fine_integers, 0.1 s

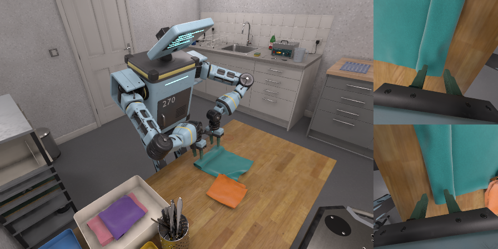R 276 -7 805, 11 1 -99, 99 8 11, 40. L 276 162 803, 8 1 -100, -99 -8 -8, 40. Base. Camera 917 -710 1651, -61 58 -54, 71 70 -4
27597,-703,80543,20801,22531,1275,4008,27624,16156,80327,-22662,20830,-864,4045,0,0,0

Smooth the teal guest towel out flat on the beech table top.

30404,21,80496,21115,22868,550,4308,30065,15729,80127,-22976,21122,-216,4346,-12,0,0
